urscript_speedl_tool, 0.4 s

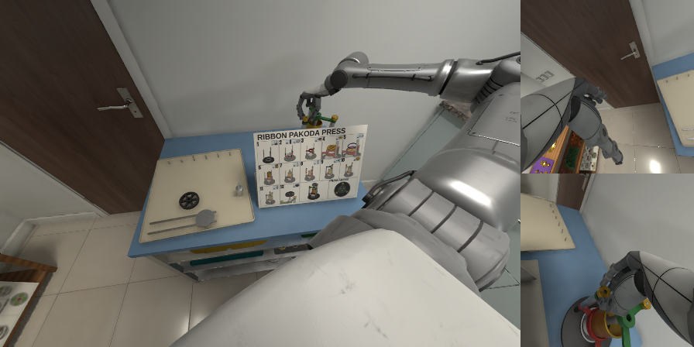R 196 415 652, 0 100 -3, -75 2 66, 20, tips 15 32 134, 27 68 135, 7 69 135, -11 46 60. L -560 175 176, 0 100 0, 57 0 -82, 104, tips 9 10 133, 25 -112 135, 7 -113 135, -11 -113 131. Base. Head -35 50. Camera 640, 0 77 64, 100 0 0

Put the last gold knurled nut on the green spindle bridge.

speedl(in_tool([0.004, 0.001, 0.003, -0.02, 0.01, 1.73]), a=5) # right
rq_move(243) # right
set_thumb([0.000, 0.000, 0.000]) # right
set_index([0.000, 0.000, 0.000]) # right
set_middle([0.000, 0.000, 0.000]) # right
set_ring([0.000, 0.000, 0.000]) # right
speedl(in_tool([0.001, -0.001, 0.000, 0.00, 0.00, 0.00]), a=5) # left
rq_move(0) # left
set_thumb([0.000, 0.000, 0.000]) # left
set_index([0.000, 0.000, 0.000]) # left
set_middle([0.000, 0.000, 0.000]) # left
set_ring([0.000, 0.000, 0.000]) # left
set_base([0.000, 0.000, 0.000])
set_head([0.00, 0.00])
